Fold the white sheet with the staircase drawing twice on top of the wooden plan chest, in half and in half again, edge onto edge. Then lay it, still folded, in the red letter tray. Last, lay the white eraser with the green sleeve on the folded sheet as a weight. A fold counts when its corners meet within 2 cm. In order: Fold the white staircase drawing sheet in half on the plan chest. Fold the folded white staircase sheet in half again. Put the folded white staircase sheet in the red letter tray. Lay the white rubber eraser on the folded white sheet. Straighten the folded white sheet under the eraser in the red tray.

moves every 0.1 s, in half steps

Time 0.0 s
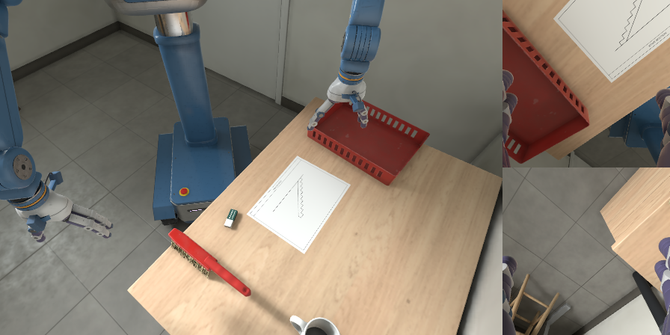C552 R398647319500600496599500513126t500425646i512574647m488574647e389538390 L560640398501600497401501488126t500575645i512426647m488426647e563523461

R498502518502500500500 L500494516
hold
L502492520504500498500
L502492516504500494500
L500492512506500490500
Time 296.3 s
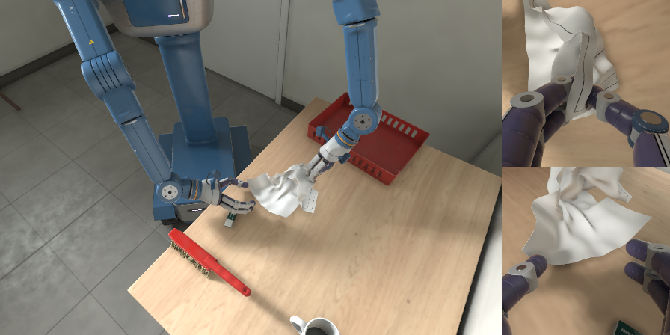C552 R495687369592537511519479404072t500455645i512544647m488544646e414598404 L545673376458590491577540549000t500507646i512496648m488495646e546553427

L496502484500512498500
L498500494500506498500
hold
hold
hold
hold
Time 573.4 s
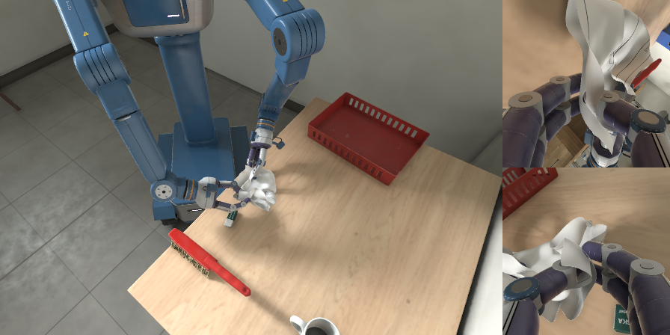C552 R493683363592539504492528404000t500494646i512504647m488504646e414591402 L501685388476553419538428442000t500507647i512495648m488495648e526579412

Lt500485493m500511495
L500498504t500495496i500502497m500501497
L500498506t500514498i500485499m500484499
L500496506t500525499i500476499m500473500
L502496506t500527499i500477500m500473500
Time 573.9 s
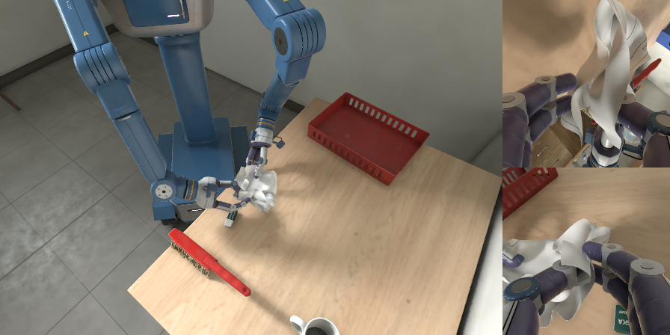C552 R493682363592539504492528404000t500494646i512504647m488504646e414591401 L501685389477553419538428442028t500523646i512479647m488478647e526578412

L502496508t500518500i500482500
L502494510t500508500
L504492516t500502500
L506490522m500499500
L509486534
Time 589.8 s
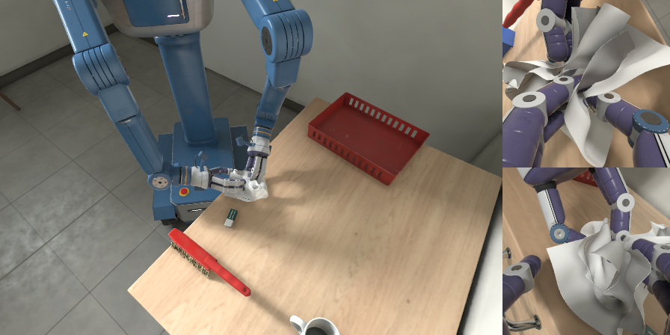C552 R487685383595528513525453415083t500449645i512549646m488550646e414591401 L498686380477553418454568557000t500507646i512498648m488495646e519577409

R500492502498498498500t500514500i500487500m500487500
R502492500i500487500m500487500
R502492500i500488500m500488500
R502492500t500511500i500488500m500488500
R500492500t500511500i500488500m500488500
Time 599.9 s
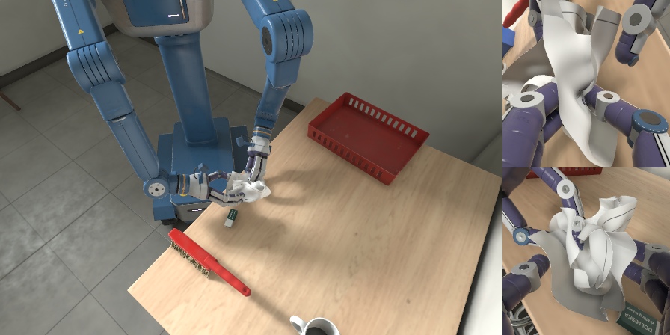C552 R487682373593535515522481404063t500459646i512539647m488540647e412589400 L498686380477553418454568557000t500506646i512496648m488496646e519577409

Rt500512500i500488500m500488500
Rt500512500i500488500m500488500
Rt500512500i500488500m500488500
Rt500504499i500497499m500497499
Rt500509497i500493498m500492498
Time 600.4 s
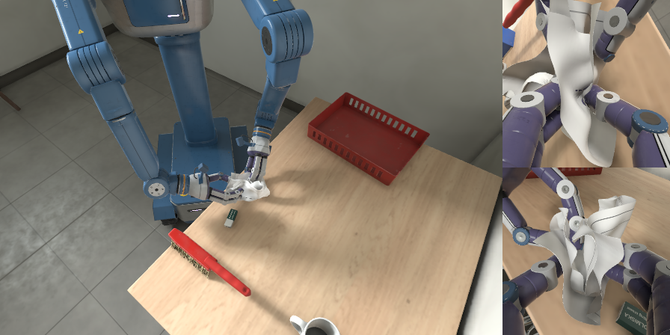C552 R487682373593535515522481404031t500475646i512523647m488524647e412589400 L498686380477553418454568557000t500506646i512496648m488496646e519577409

Rt500515495i500489497m500488496
Rt500516495i500488497m500487497
Ri500491498m500490498
Rt500508498
Rt500504499i500499500m500496499
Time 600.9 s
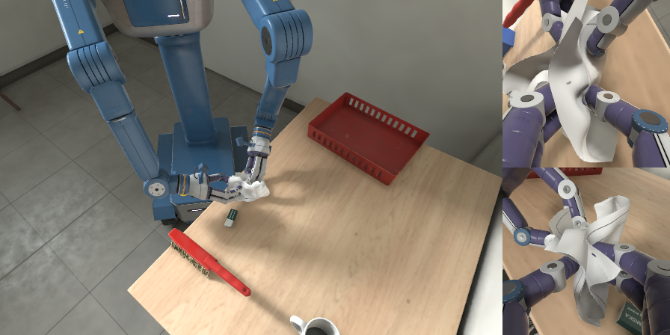C552 R487682373593535515522481404011t500486643i512512644m488515645e412589400 L498686380477553418454568557000t500506646i512495648m488496646e519577409

Rt500502500i500501501m500498500
Rt500501500m500499500
Rt500500501i500502502m500500501
Rt500499501i500502501
L500498504
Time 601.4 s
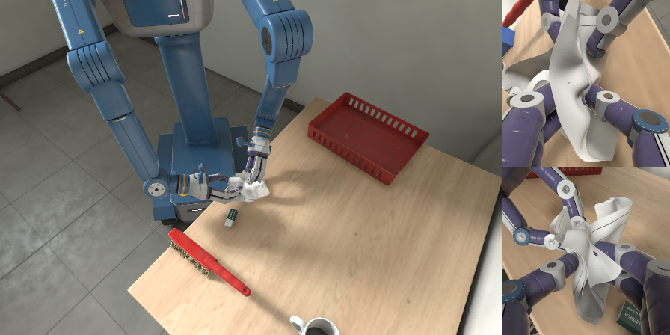C552 R487682373593535515522481404014t500484645i512515646m488515646e412589400 L498686380477553418454568557000t500506646i512495648m488496646e519577409

hold
hold
hold
hold
Rt500499500m500501500
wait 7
Rt500504499i500498500m500497500 L498500504t500483490i500516491m500512494
Rt500509497i500495498m500493498 L498502506t500494495i500504495m500502498
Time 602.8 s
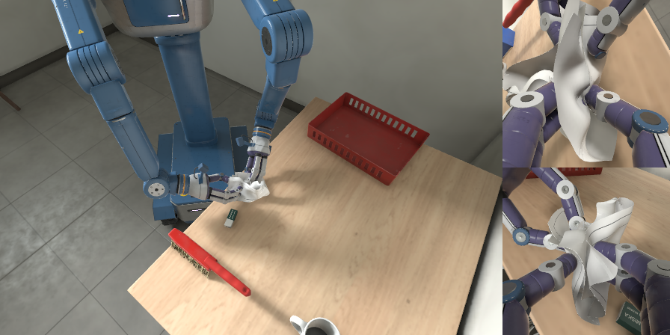C552 R487682373593535515522481404014t500484645i512514646m488515646e412589400 L498686380477553418454568557000t500506646i512495648m488496646e519577409

Rt500513495i500491497m500490497 L496502506t500508499i500491498m500491500
Rt500513495i500491497m500490497 L496502506t500513500i500487499m500487501
Rt500510496i500494498m500492497 L496502508t500514501i500488499m500485502
Rt500506498i500496499m500495498 L498502508t500508501i500490500m500492501
Rt500503499i500498500m500497499 L500498508t500502500
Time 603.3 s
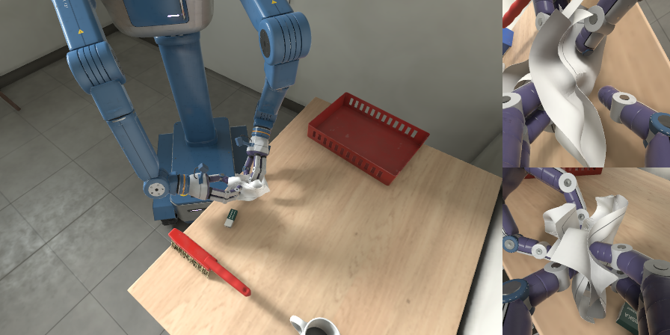C552 R487682373593535515522481404005t500489643i512511645m488512645e412589400 L497687381477553418454568557022t500520646i512480646m488482647e518578409

Rt500501500i500499500m500498500 L500494510i500496500
Rt500500501i500500501m500499500 L502492514500500502500m500501500
Rm500499500 L504490518502498504500i500500499
Rt500500501i500501500 L506486522502496504500i500502500
L506484524502496506500i500503500
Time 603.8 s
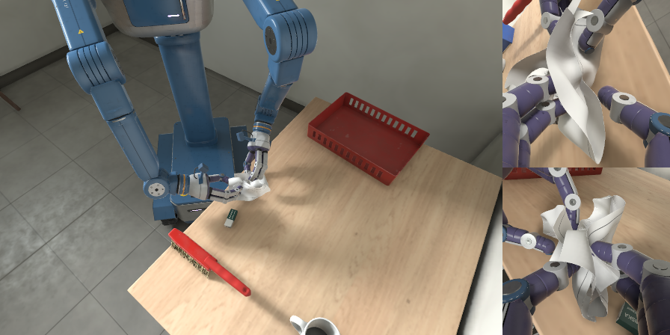C552 R487682373593535515522481404008t500487645i512512646m488512646e412589400 L499684385477554419452566557022t500520645i512478646m488482646e521577410

Rm500499500 L506484526502494510500i500503500
L506482528502494512500i500503500
Rt500500499i500500501m500500501 L506482530502494512500
L506482530502494512500i500502500
L506484526502492512500
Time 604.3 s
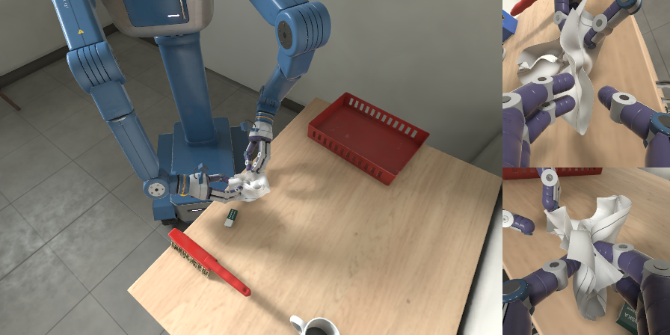C552 R487682373593535515522481404009t500486645i512513647m488513647e412589400 L500680392476553419442559556020t500519645i512482646m488482646e528575413

Rt500500501 L506486522502492510500
L502492514502496506500
hold
Rt500501500i500499500
L500498502
Rm500499499
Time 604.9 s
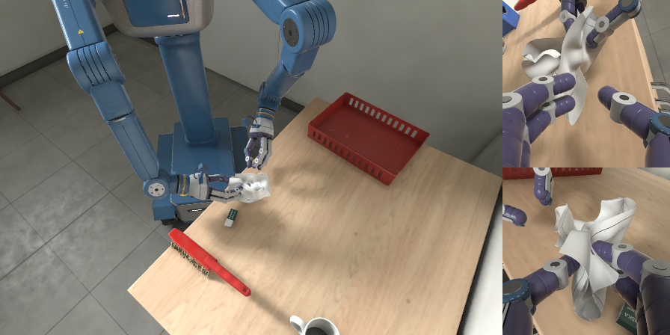C552 R487682373593535515522481404009t500486646i512513647m488512647e412589400 L501679393477553419438556555020t500519645i512482646m488482646e531574414

Rt500503499i500497499m500498499 L502496500502500502500t500506500i500494500m500493500
Rt500506497i500495498m500495498 L508482488510492508500t500514500i500486500m500486500
Rt500510496i500492497m500492497 L514466474520484514500m500487500
Rt500511496i500491497m500491497 L517456466526482516500t500508500
Rt500510496 L517456464526480518500
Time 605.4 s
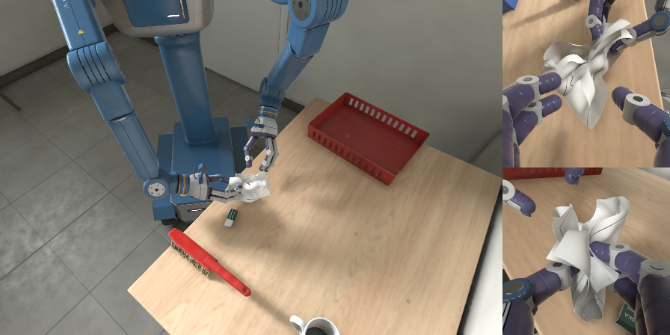C552 R487682373593535515522481404004t500489645i512510646m488510646e412589400 L504672387480563425427541554047t500533646i512469646m488469647e534561416

Ri500492497 L519460462526480520500
Rt500510496m500492497 L519466462526480518500
L519476462526476516500
L515486466526474516500
Ri500492497 L515494468526476514500
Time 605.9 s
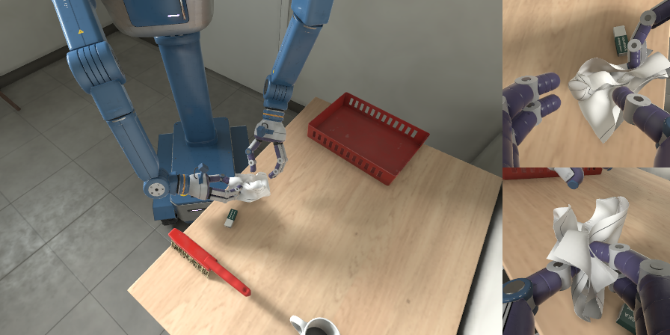C552 R487682373593535515522481404003t500490645i512510646m488510646e412589400 L508666377483576438411516543048t500533646i512468646m488468647e534543419

L515498468526476514500
Rm500492497 L516500470524474514500
Ri500492497 L514500474522476512500
L510498484514486506500
hold
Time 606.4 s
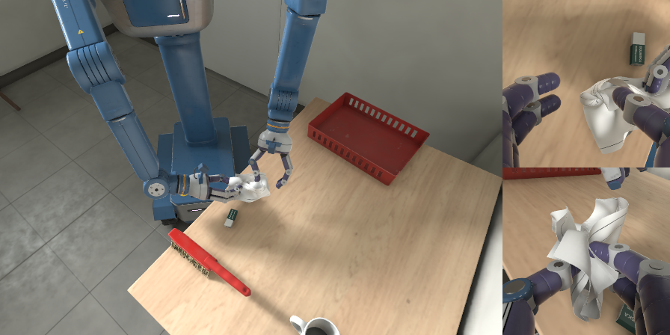C552 R487682373593535515522481404002t500490645i512509646m488509646e412589400 L512667369486585450404500528048t500533646i512468646m488468647e527537417

Rt500510496
hold
Rm500492497 L498500506
Rt500510495i500492497 L498512504
L496522500
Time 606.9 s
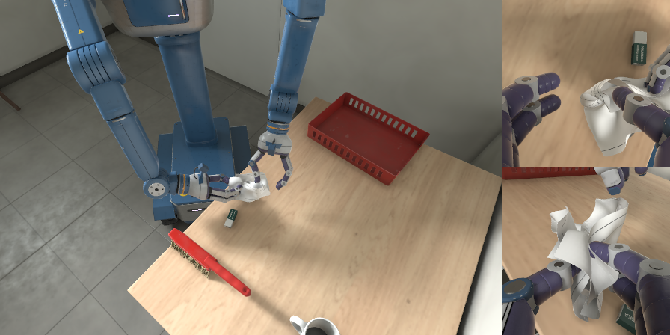C552 R487682373593535515522481404002t500490645i512509646m488509646e412589400 L512669369486585450404501528048t500533646i512468646m488468647e526538416

L496528500
L498530500498500500500
L502528502496500502500
L506528504
L516520512494500502500
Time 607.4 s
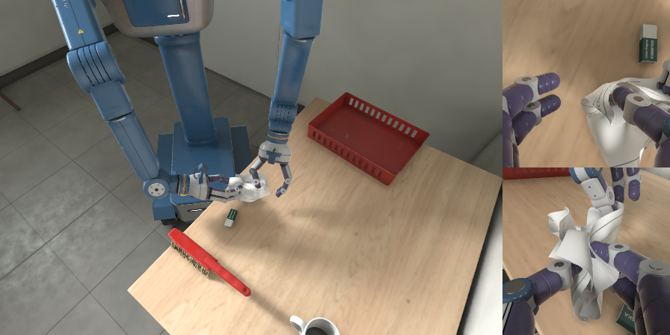C552 R487682373593535515522481404002t500490645i512509646m488509646e412589400 L512677368485584448404500528048t500533646i512468646m488468647e525546413

L522512516490500502500
L524510522488500502500
L524510526490500502500
L520510526492500502500t500499500
L516508526492500502500
